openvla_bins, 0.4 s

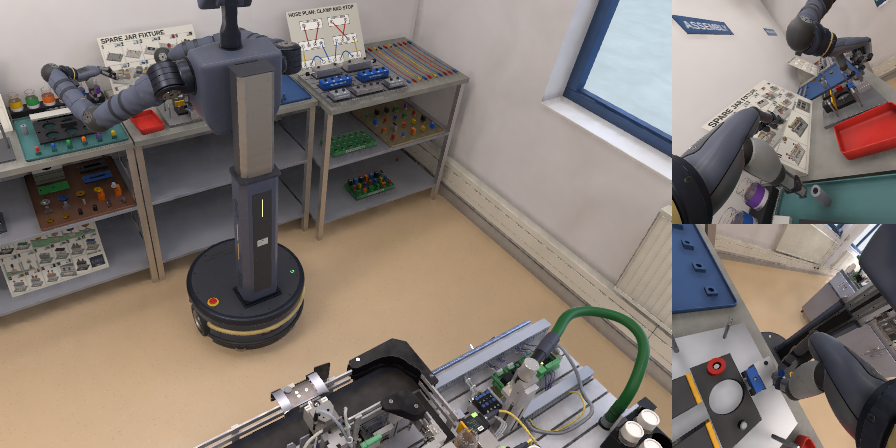R -607 -499 2292, -9 73 67, 90 35 -27, 2, tips 15 34 125, 16 57 126, 6 45 64, -10 42 58, -22 41 52. L -938 -554 2216, 26 42 87, -60 78 -20, 96, tips 15 12 123, 21 -106 124, 4 -106 125, -13 -107 122, -28 -104 102. Base. Camera 1247, 8 -75 -65

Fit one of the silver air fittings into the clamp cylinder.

127 129 130 128 128 128 0 128 128 128 128 128 128 128 128 128 128 128 128 128 128 128 128 128 128 128 128 128 255 128 128 128 128 128 128 128 128 128 128 128 128 128 128 128 128 128 128
